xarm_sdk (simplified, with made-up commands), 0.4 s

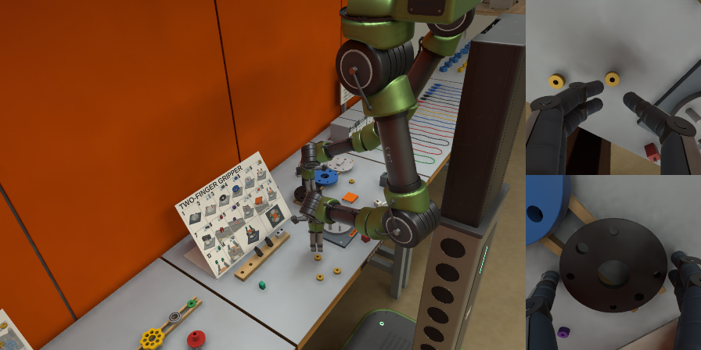R 543 -160 825, 0 0 -100, -77 64 0, 126, tips 0 -74 146, 12 73 147, -12 73 147. L 304 126 876, 0 0 -100, 50 -86 0, 22, tips 0 20 145, 12 -19 146, -12 -19 147. Base. Camera -292 983 1883, 57 -60 -56, -76 -64 -10
right.set_servo_cartesian([543.3, -159.8, 825.1, 179.8, 0.0, -129.6])
right.set_gripper_position(850)
right.move_thumb(0.0, -74.1, 145.7)
right.move_index(11.5, 72.8, 146.8)
right.move_middle(-11.5, 72.8, 146.8)
left.set_servo_cartesian([304.3, 125.7, 875.5, 179.9, 0.3, 30.2])
left.set_gripper_position(151)
left.move_thumb(0.0, 20.2, 145.5)
left.move_index(11.5, -19.5, 146.5)
left.move_middle(-11.5, -19.3, 146.8)
base.move(0.0, 0.0, 0.0)

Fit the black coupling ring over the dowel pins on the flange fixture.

right.set_servo_cartesian([543.6, -159.7, 825.0, 179.8, 0.1, -129.7])
right.set_gripper_position(666)
right.move_thumb(0.0, -52.3, 148.6)
right.move_index(11.5, 54.7, 148.9)
right.move_middle(-11.5, 54.8, 148.9)
left.set_servo_cartesian([304.6, 125.7, 875.5, 180.0, 0.3, 30.2])
left.set_gripper_position(154)
left.move_thumb(0.0, 20.0, 145.4)
left.move_index(11.5, -19.9, 146.5)
left.move_middle(-11.5, -19.8, 146.8)
